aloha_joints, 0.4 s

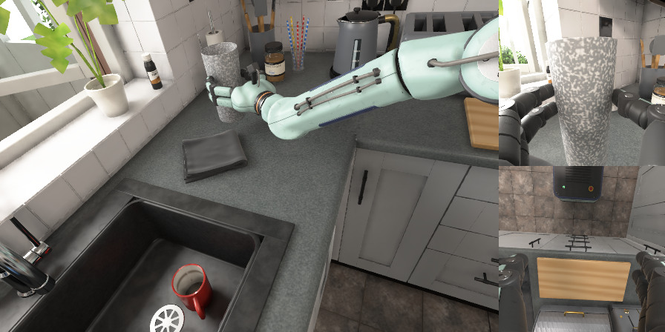R joints -45 41 -5 43 -67 140 -106, 528 65 1259, 0 0 -100, 0 100 0, 152, tips 0 -92 177, 15 90 178, -15 90 178. L joints 15 43 -63 85 9 -47 133, 559 957 1108, 55 83 -1, 83 -55 0, 77, tips 0 53 177, 15 -47 178, -15 -46 178. Torso joints 449. Camera -76 560 1449, 64 38 -67, 40 -91 -13
[0.264, 0.751, -1.100, 1.485, 0.154, -0.813, 2.328, 0.50, 0.000, 0.053, 0.177, 0.015, -0.047, 0.178, -0.015, -0.046, 0.178, -0.783, 0.718, -0.082, 0.747, -1.167, 2.452, -1.850, 1.00, 0.000, -0.092, 0.177, 0.015, 0.090, 0.178, -0.015, 0.090, 0.178, 0.449]

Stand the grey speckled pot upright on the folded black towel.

[0.255, 0.657, -1.145, 1.673, 0.194, -0.926, 2.317, 0.41, 0.000, 0.027, 0.173, 0.015, -0.026, 0.175, -0.015, -0.025, 0.175, -0.783, 0.717, -0.081, 0.747, -1.166, 2.450, -1.849, 1.00, 0.000, -0.092, 0.177, 0.015, 0.090, 0.178, -0.015, 0.090, 0.178, 0.449]
